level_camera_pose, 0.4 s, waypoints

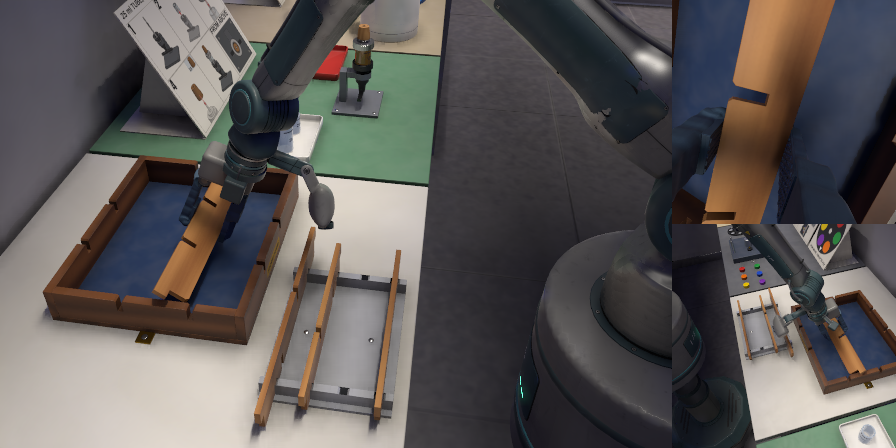R -182 690 842, -34 94 4, 93 34 -15, 48. Camera 1597, 0 63 78, 100 -1 0
R455672460466594504593534485048

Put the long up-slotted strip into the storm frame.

R455675460466594505593534485039
